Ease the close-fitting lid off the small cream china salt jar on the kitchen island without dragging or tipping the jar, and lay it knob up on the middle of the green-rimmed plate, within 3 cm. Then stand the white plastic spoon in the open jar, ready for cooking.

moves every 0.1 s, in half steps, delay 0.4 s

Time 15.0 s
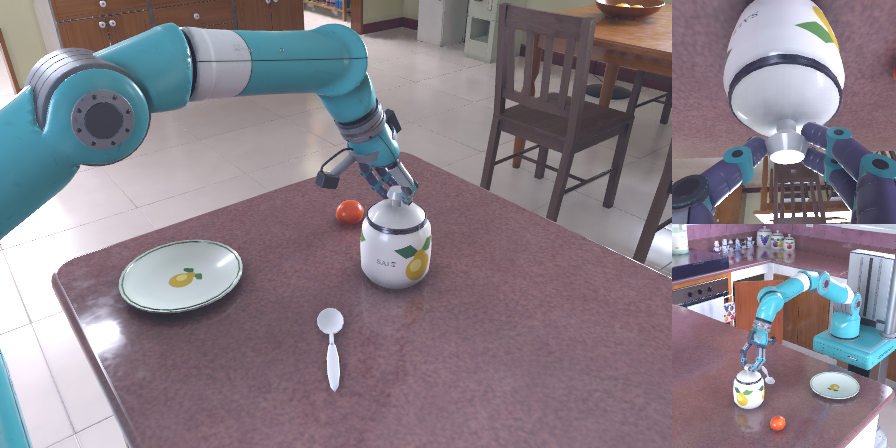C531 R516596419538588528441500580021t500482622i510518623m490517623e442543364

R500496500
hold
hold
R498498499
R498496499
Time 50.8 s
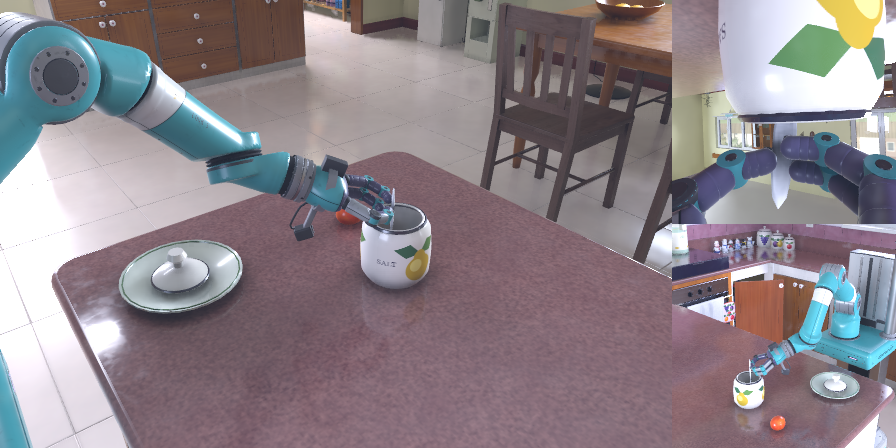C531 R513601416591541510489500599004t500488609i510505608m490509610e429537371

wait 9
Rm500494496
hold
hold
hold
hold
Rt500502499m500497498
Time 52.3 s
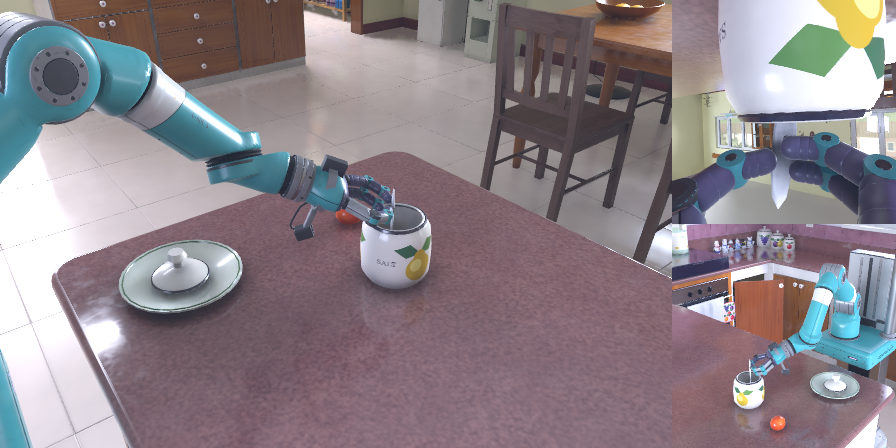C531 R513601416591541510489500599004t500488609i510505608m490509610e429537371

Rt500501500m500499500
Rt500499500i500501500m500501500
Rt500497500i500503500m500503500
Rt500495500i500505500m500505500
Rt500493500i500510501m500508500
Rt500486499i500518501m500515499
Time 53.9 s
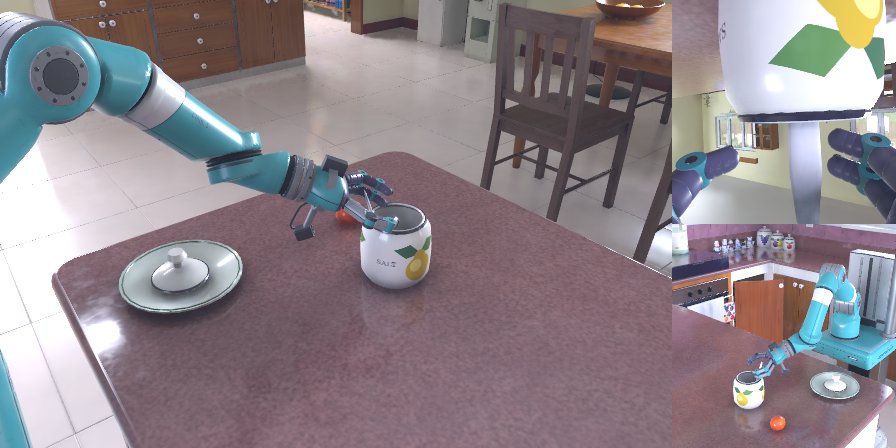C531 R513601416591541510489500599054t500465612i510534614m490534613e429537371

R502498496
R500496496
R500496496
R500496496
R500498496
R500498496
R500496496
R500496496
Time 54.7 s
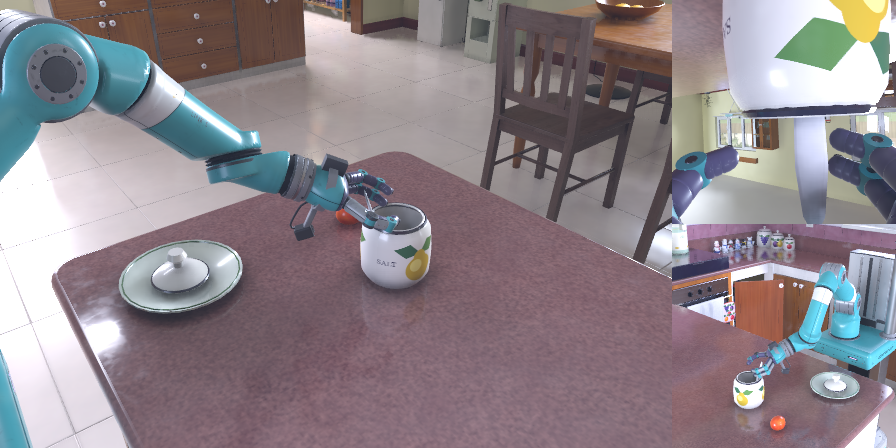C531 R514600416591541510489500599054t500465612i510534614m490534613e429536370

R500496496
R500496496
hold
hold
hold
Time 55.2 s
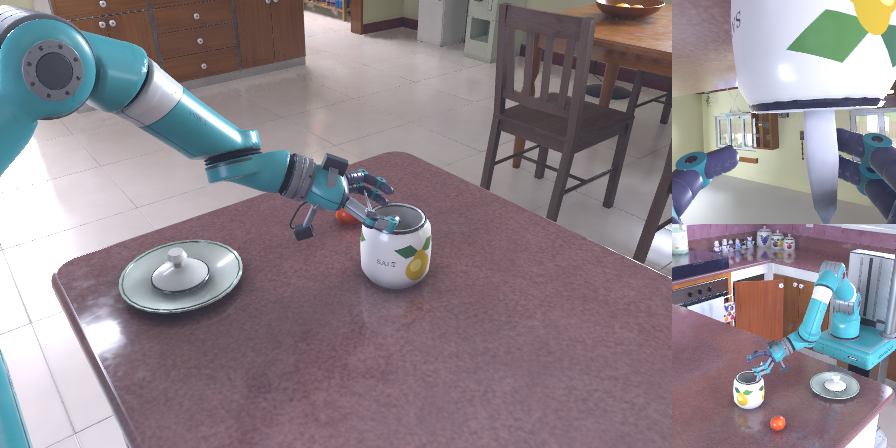C531 R514599414591541510489500599054t500465612i510534614m490534613e429535370

hold
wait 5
R501492503t500499502i500503503m500503503
R501480503t500491509i500512509m500512510
R500470504t500484510i500516509m500516510
R499462506t500476508i500524507m500525507
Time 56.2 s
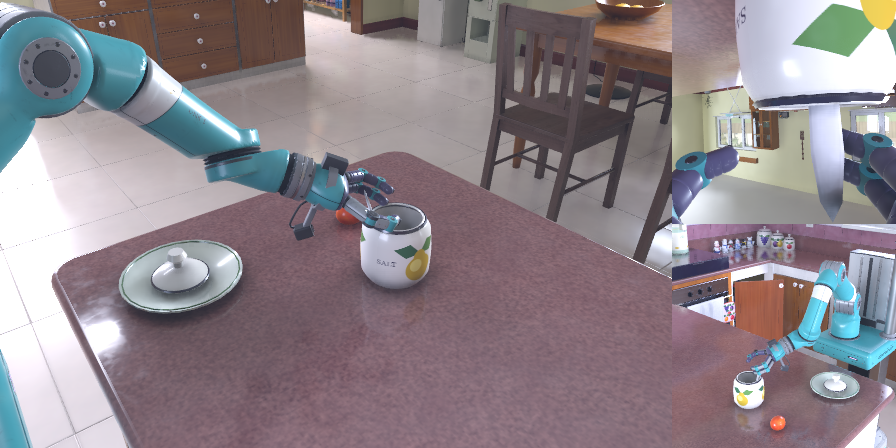C531 R514599414591541510489500599054t500465612i510534614m490534613e429535369

R499458506t500483504m500517503
R497458505t500487500m500511500
R496458503t500494499i500504499m500504499
R493458501
R487460499i500501500m500501500
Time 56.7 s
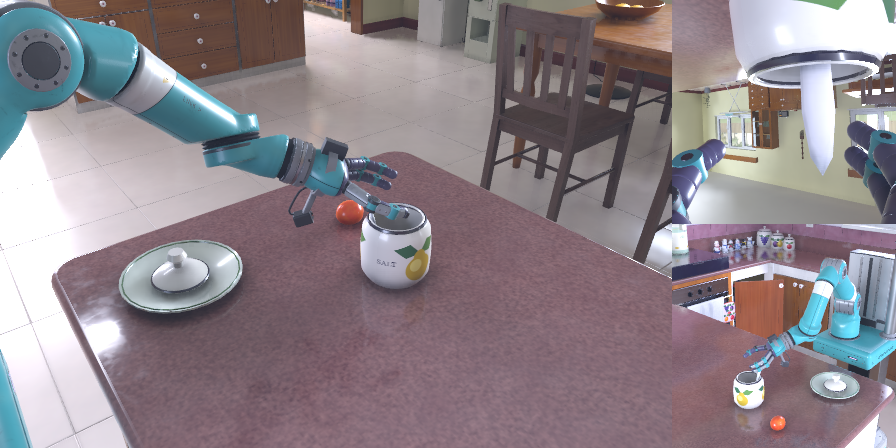C531 R513592415591541510489500599095t500446623i510555624m490556624e426531368

R481464497
R478468495
R474470493
R470474492
R466480491
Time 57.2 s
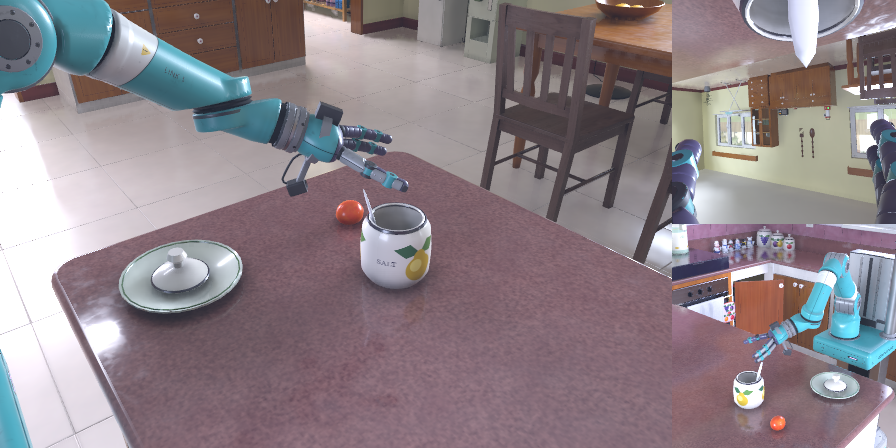C531 R511581415591541510489500599106t500437622i510563623m490563623e422526364

R464482491
R462482490
R462484490
R463484489
R469486490
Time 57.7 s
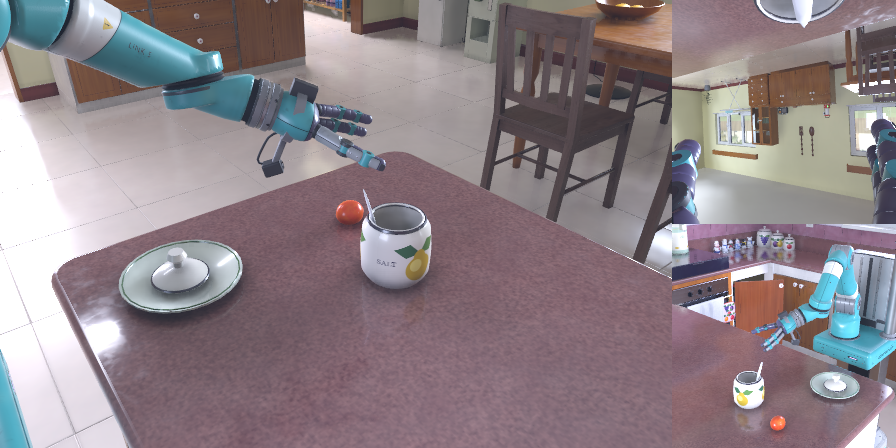C531 R503574413591541510489500599106t500436622i510563623m490563623e416520360

R474488493
R482492495
R488494498
R494498499
R498498499
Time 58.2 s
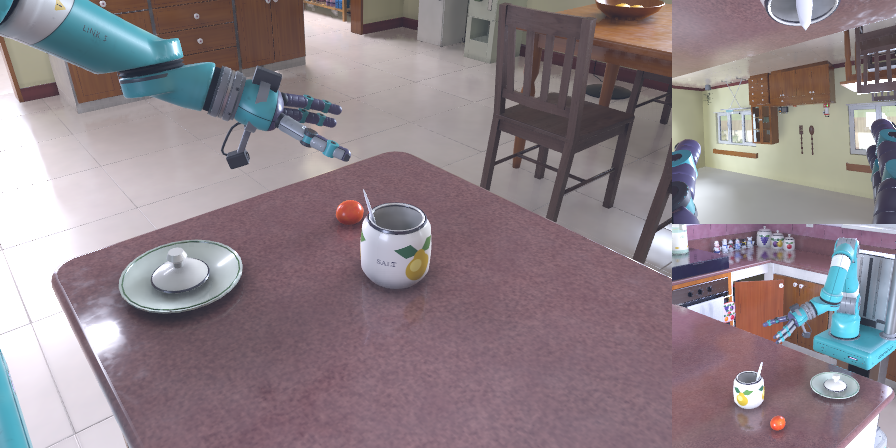C531 R493569411591541510489500599106t500436622i510563623m490563623e410515356

hold
hold
hold
hold
hold
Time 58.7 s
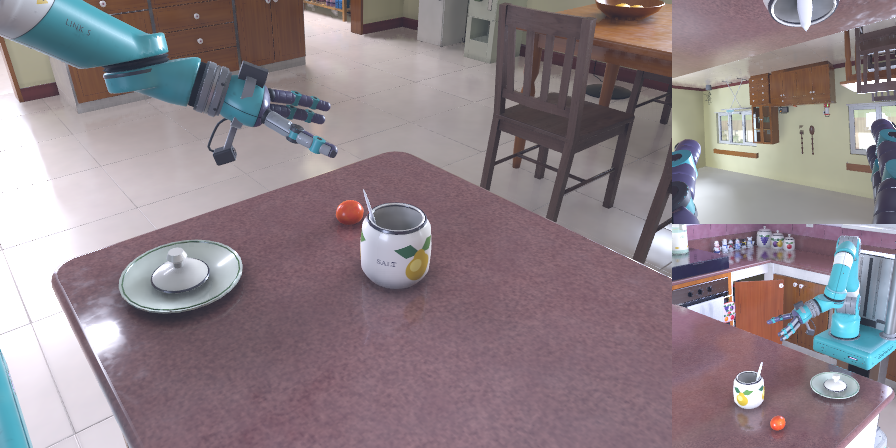C531 R491568410591541510489500599106t500436622i510563623m490563623e408514355

hold
hold
hold
hold
hold
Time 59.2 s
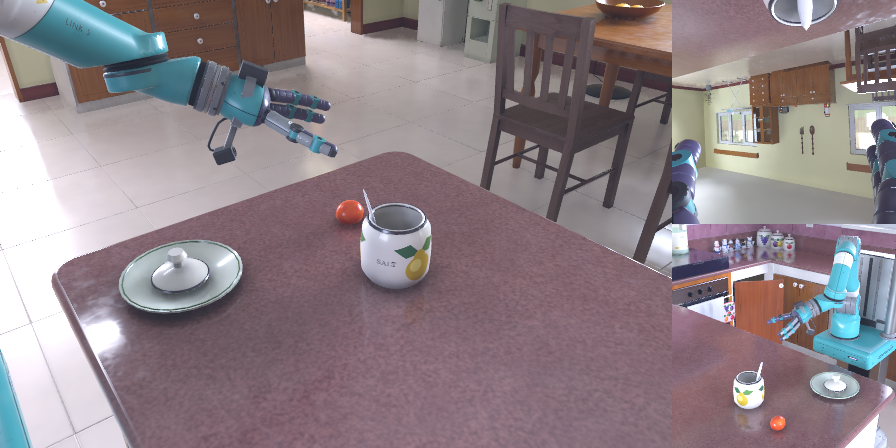C531 R491568410591541510489500599106t500436622i510563623m490563623e408514355

hold
hold
hold
hold
hold
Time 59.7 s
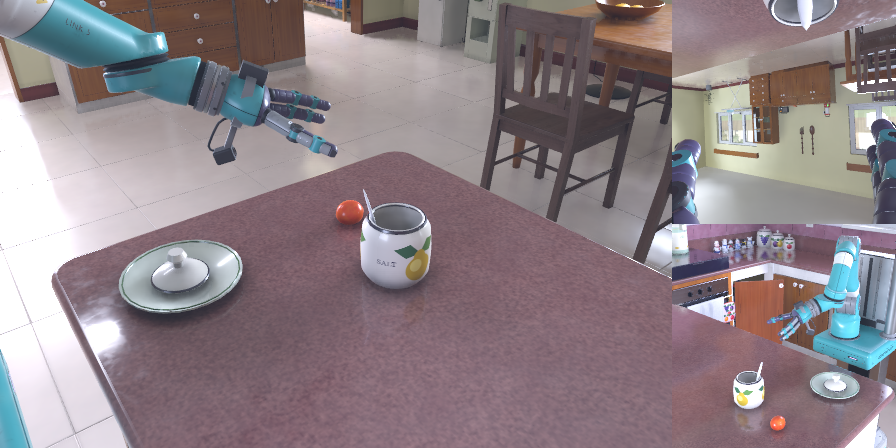C531 R491568410591541510489500599106t500436622i510563623m490563623e408514355

done
